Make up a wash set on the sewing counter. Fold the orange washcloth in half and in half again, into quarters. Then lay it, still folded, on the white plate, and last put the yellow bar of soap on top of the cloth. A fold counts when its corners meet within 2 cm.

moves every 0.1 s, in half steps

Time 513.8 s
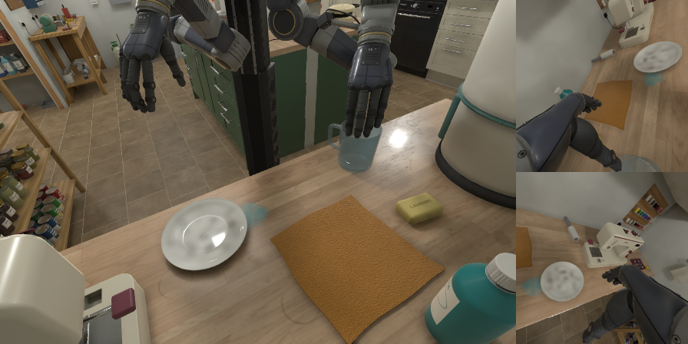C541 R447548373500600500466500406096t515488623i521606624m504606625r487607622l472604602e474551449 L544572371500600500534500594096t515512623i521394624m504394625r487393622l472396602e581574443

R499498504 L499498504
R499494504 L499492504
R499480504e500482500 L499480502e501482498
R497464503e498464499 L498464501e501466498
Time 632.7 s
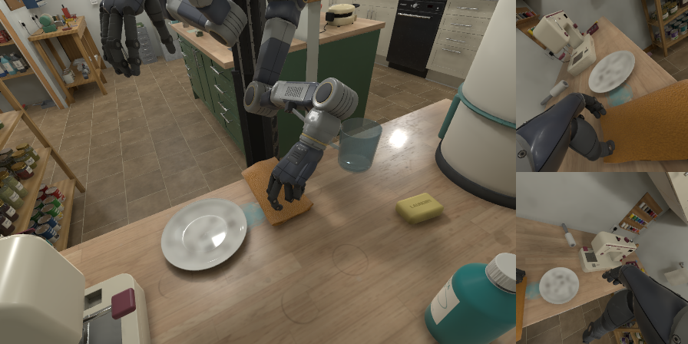C541 R447531373500600500466500406096t515488623i521606624m504606625r487607622l472604602e474533449 L505609353498600495579505562050t515486624i524421625m506419626r490459566l478461559e494583432

L487482538486468512500
L489486536486468511500e500528582
L489488536486470511500
L487490536486470511500
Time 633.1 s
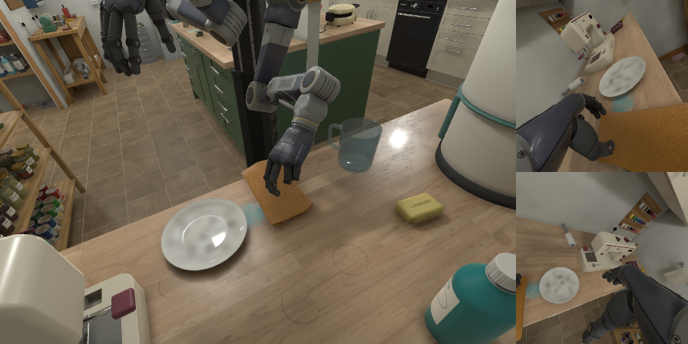C541 R447531373500600500466500406096t515488623i521606624m504606625r487607622l472604602e474533449 L502605360492598483561518577050t515486624i524421625m506420626r490459566l478461559e495590450

L490490534487470509500e596534610
L493490529488474505500e652524598
L493490523490482505500e682502567
L491490516490486505500e652484542
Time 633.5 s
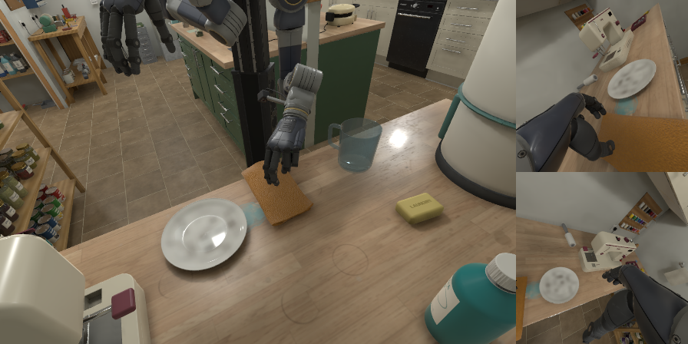C541 R447531373500600500466500406096t515488623i521606624m504606625r487607622l472604602e474533449 L501603366491596473545528585050t515486624i524421625m506420626r490459566l478461559e525594470

L490496520492484506500e604478536
L487498529488478507500e577474544
L483498541486474506500
L482498547484470506500
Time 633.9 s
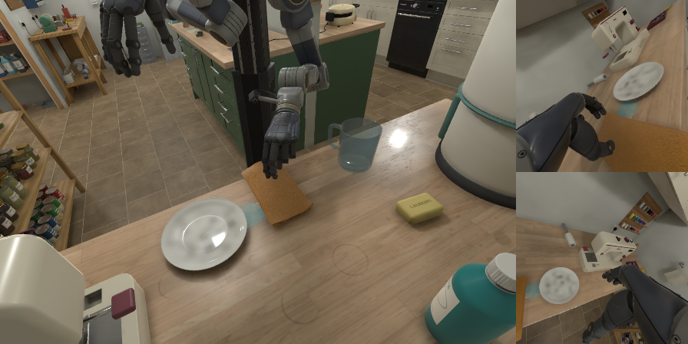C541 R447531373500600500466500406096t515488623i521606624m504606625r487607622l472604602e474533449 L499602370492593464532536588050t515486624i524421625m506420626r490459566l478461559e544589479

L479500548482470505500
L480504546480472504500e493482558
L480508544480472502500e477486556
L478508546481472501500e479490544
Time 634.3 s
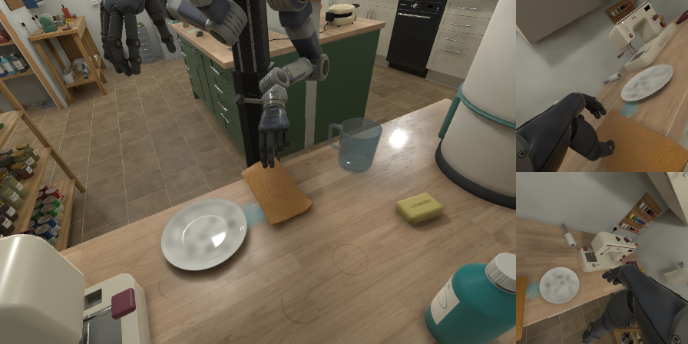C541 R447531373500600500466500406096t515488623i521606624m504606625r487607622l472604602e474533449 L496603380500586449509551586050t515486624i524421625m506420626r490459566l478461559e543585492

L477508547482472499500e488492526
L477506547479470500500
L478506546477470499500
L478510546477470499500
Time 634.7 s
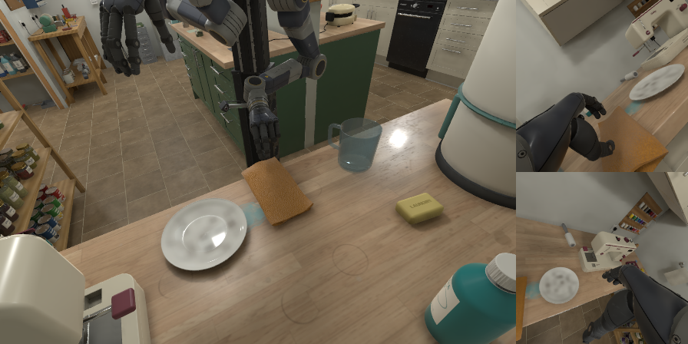C541 R447531373500600500466500406096t515488623i521606624m504606625r487607622l472604602e474533449 L492604390512577438491563577050t515486624i524421625m506420626r490459566l478461559e542584495

L477514549480472498500
L478528554480476496500
L477542556482478497500
L483550543487486496500
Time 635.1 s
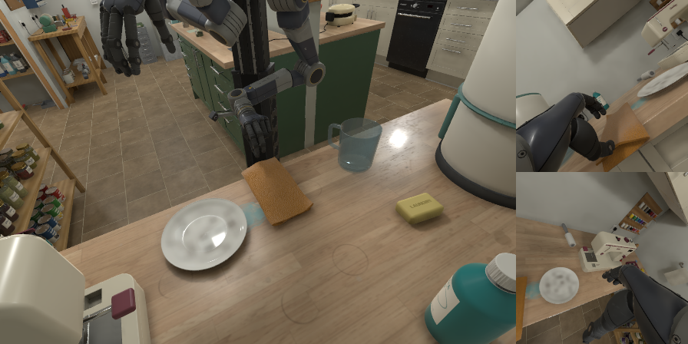C541 R447531373500600500466500406096t515488623i521606624m504606625r487607622l472604602e474533449 L487610401525567430478574563050t515486624i524421625m506420626r490459566l478461559e539588489

L491552524493492496500
L497548511
L499540502500498500500
L500524500
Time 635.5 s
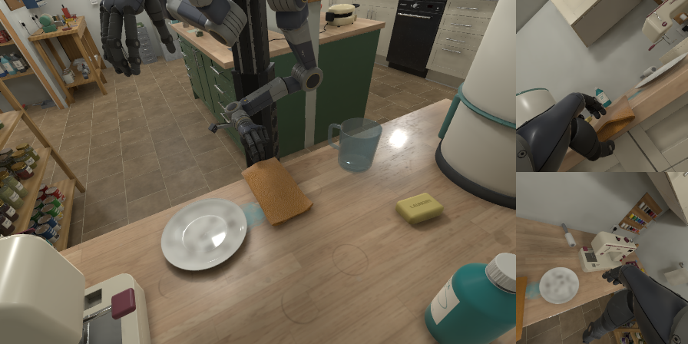C541 R447531373500600500466500406096t515488623i521606624m504606625r487607622l472604602e474533449 L486620403529564428477577560050t515486624i524421625m506420626r490459566l478461559e536590485

hold
hold
hold
L504500493491500495500
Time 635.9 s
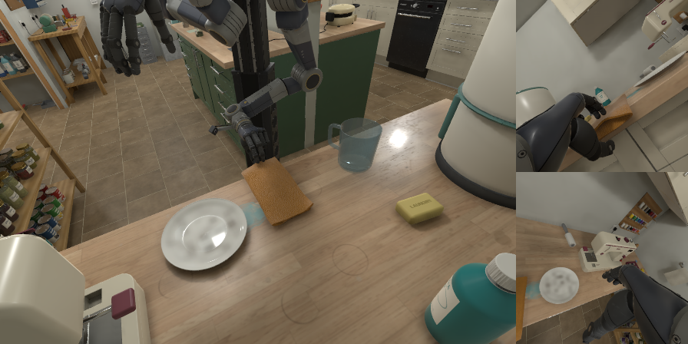C541 R447531373500600500466500406096t515488623i521606624m504606625r487607622l472604602e474533449 L487621403529563428477577559050t515486624i524421625m506420626r490459566l478461559e536590485

L508502481481502492500
L509502476481502494500
L509502476483500495500
L509500478485500493500
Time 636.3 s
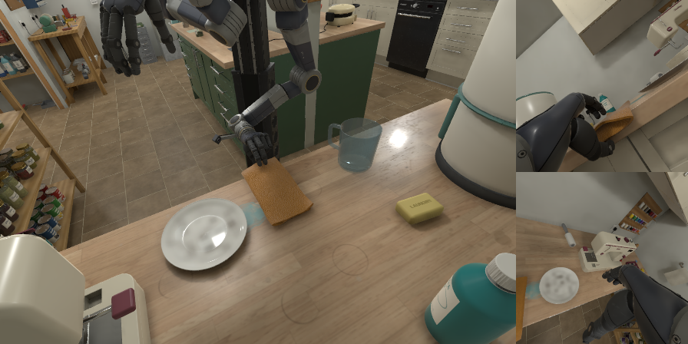C541 R447531373500600500466500406096t515488623i521606624m504606625r487607622l472604602e474533449 L489621397531551420482586548050t515486624i524421625m506420626r490459566l478461559e535591483

L507500483489500495500
L502500492492500498500
L501498498
hold
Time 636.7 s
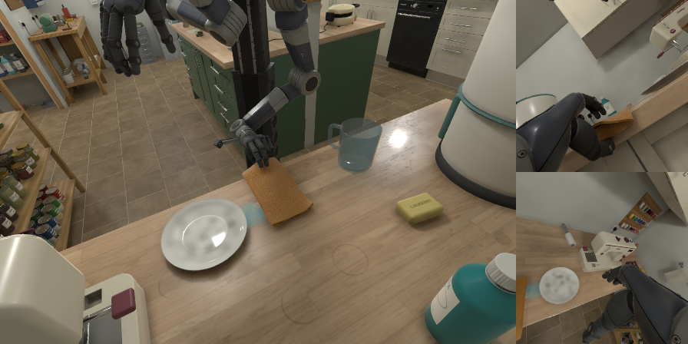C541 R447531373500600500466500406096t515488623i521606624m504606625r487607622l472604602e474533449 L490621395532547418483588544050t515486624i524421625m506420626r490459566l478461559e534591481

hold
L499498504t500496500i500504500m500505500
Lt500495500i500505500
L499498504i500505500m500505500
L499498504t500496500i500505500m500506500
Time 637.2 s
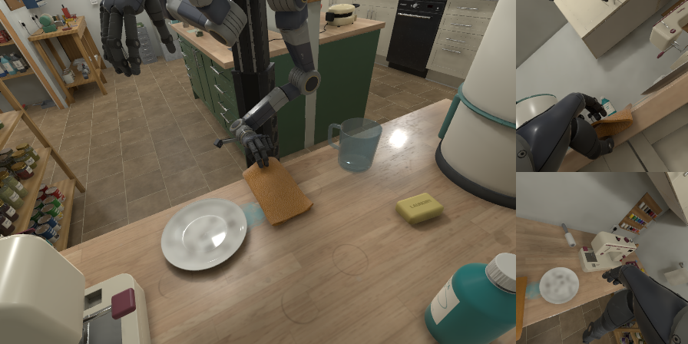C541 R447531373500600500466500406096t515488623i521606624m504606625r487607622l472604602e474533449 L490621395532547418483588544041t515482624i524425625m506425626r490459566l478461559e534591481

L498498506t500496500i500505500m500505500
Li500505500m500506500
L497498503t500496500i500505500m500506500
L497496503t500496500i500505500m500506500
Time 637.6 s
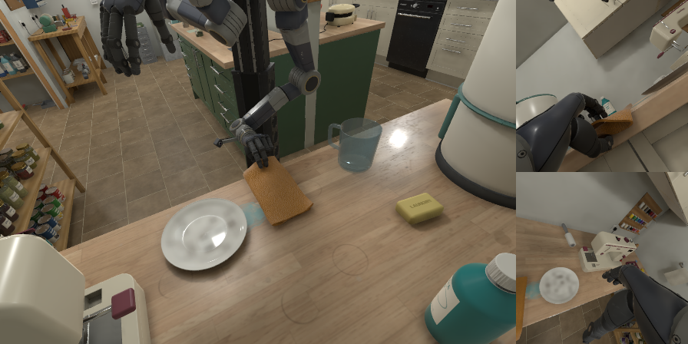C541 R447531373500600500466500406096t515488623i521606624m504606625r487607622l472604602e474533449 L489621396532547418483588544031t515478624i524431625m506432626r490459566l478461559e534591481

Lt500496500i500505500m500506500
L498498506t500496500i500506500m500506500
Lt500496500i500506500m500506500
L499498504t500495500i500506500m500506499
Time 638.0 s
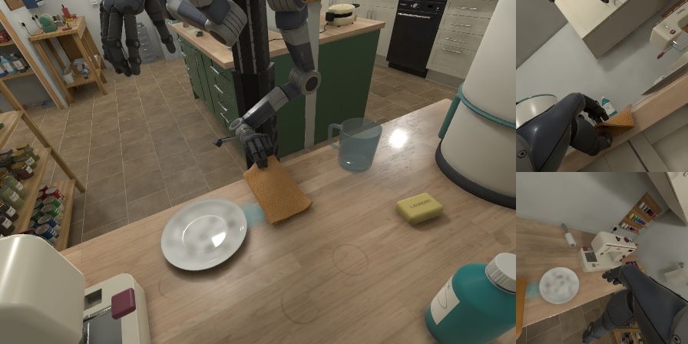C541 R447531373500600500466500406096t515488623i521606624m504606625r487607622l472604602e474533449 L489621396532547418483588544021t515474624i524437626m506438626r490459566l478461559e534591482

L499498504t500495500i500506500m500507499
L499498504t500495500i500506500m500507499
Lt500495500i500507500
Lt500494499i500507499m500507499
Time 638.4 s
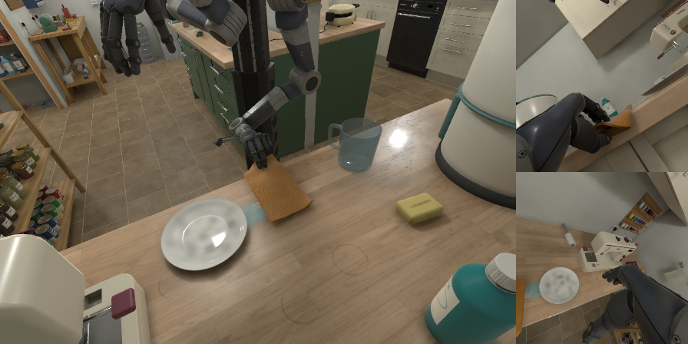C541 R447531373500600500466500406096t515488623i521606624m504606625r487607622l472604602e474533449 L489620396532547418483588544012t515471625i524443626m507443626r490459566l478461559e534591482

Lt500493500i499508499m500507499
Lt500492500i499505499m500508499
Lt500491498i498507498m499505497r500500499
Lt501482495i497512496m498510495r500500497l501500498
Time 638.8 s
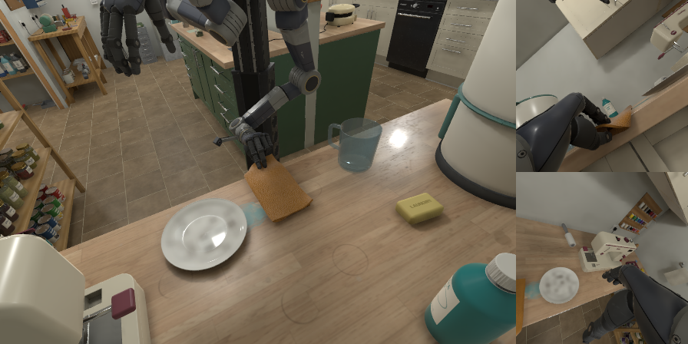C541 R447531373500600500466500406096t515488623i521606624m504606625r487607622l472604602e474533449 L489620397532547418483588544009t515470626i524446627m507445627r490459566l478461559e534591482

Lt502475492i497514495m498514493
Lt502475492r500500497l501500497
Li496513495r499500497
Ll500500498
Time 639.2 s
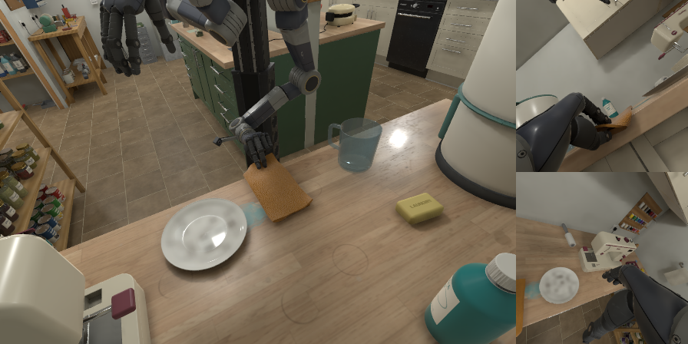C541 R447531373500600500466500406096t515488623i521606624m504606625r487607622l472604602e474533449 L489620396532547418483589543006t515469626i526448626m507446627r490459562l479461556e534591482

L498504501r500500497l500500498
Ll500499498
Lr500499497l500499498
L502498501508500502500l500499498
